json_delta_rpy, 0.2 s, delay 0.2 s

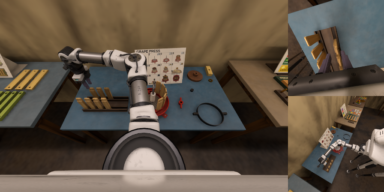R 704 379 949, 0 0 -100, 100 0 0, 32. Base. Head 0 54. Camera 243 0 1465, 58 0 -81, 0 -100 0

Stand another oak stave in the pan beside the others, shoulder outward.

{"arm": {"position": {"x": 1.8, "y": 1.3, "z": -19.6}, "rotation": {"roll": 0.5, "pitch": 0.0, "yaw": 0.1}}}
